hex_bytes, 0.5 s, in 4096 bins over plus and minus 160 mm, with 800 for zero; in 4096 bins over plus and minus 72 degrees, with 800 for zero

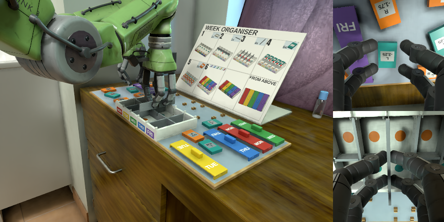R -13 237 626, 1 100 0, -60 0 80, 0, tips 18 -6 146, 18 7 146, -18 7 146, -18 -6 146. L -116 249 879, 0 100 0, -87 0 -49, 27, tips 19 22 147, 18 -22 147, -18 -22 147, -18 22 146. Base. Camera 309, 2 39 92, 100 -4 0

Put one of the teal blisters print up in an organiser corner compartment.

80D7F491C80580F801FFF8008008008008008008008008008008008008007FB9397FC7F87FEC7E800800800800800800800800800800800800800800800
